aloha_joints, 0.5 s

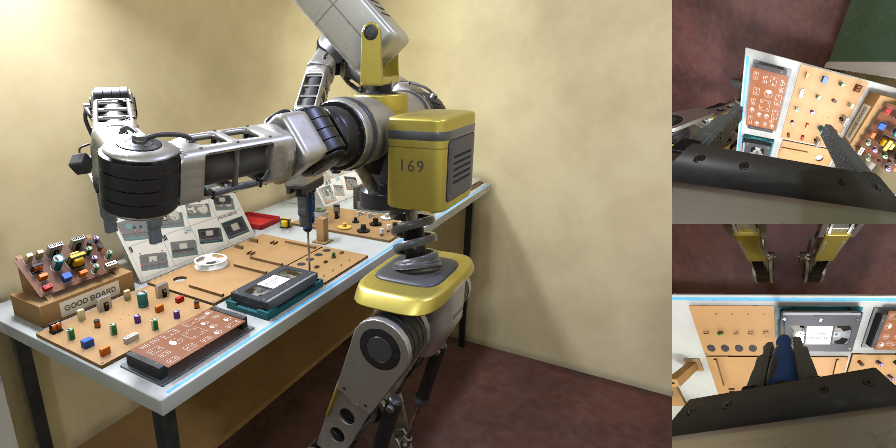R joints 121 10 -116 131 -78 56 -82, 242 -22 968, 0 0 -100, -22 97 0, 25. L joints 55 87 -41 122 96 -103 -55, 324 375 1042, 0 0 -100, 100 0 0, 110. Torso joints 437. Base. Camera -421 881 1304, 52 -80 -30, -84 -54 -2
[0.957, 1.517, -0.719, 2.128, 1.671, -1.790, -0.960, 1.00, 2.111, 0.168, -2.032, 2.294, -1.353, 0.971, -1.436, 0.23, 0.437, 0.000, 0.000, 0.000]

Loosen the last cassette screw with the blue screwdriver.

[0.957, 1.519, -0.719, 2.129, 1.672, -1.789, -0.961, 1.00, 2.239, 0.100, -2.121, 2.301, -1.264, 0.825, -0.298, 0.00, 0.437, 0.000, 0.000, 0.000]
